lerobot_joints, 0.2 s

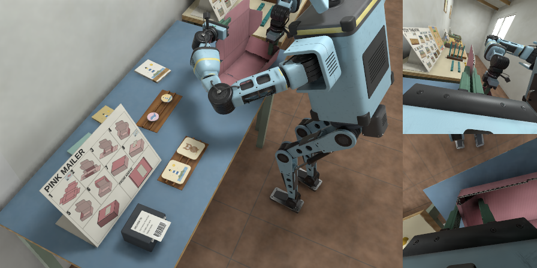R joints 117 35 -106 128 -100 74 -87, 362 -109 858, 0 5 -100, -2 100 5, 39. L joints 85 48 -58 99 -30 47 -71, 521 84 1077, 1 -100 -1, -100 -1 7, 3. Torso joints 411. Base. Camera -253 1346 2041, 38 -52 -77, -81 -59 0
{"right_j1.pos": 117.0, "right_j2.pos": 35.0, "right_j3.pos": -106.3, "right_j4.pos": 127.8, "right_j5.pos": -99.7, "right_j6.pos": 74.2, "right_j7.pos": -87.1, "right_grip.pos": 35, "left_j1.pos": 85.3, "left_j2.pos": 47.6, "left_j3.pos": -57.9, "left_j4.pos": 98.6, "left_j5.pos": -30.0, "left_j6.pos": 47.1, "left_j7.pos": -70.8, "left_grip.pos": 2, "t1.pos": 411.3, "forward.pos": 0.0, "left.pos": 0.0, "turn_left.pos": 0.0}

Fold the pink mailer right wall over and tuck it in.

{"right_j1.pos": 116.5, "right_j2.pos": 34.8, "right_j3.pos": -107.0, "right_j4.pos": 127.5, "right_j5.pos": -100.4, "right_j6.pos": 74.3, "right_j7.pos": -87.1, "right_grip.pos": 30, "left_j1.pos": 84.8, "left_j2.pos": 47.9, "left_j3.pos": -57.6, "left_j4.pos": 99.3, "left_j5.pos": -30.1, "left_j6.pos": 46.9, "left_j7.pos": -71.4, "left_grip.pos": 4, "t1.pos": 411.2, "forward.pos": -0.1, "left.pos": 0.0, "turn_left.pos": 0.0}
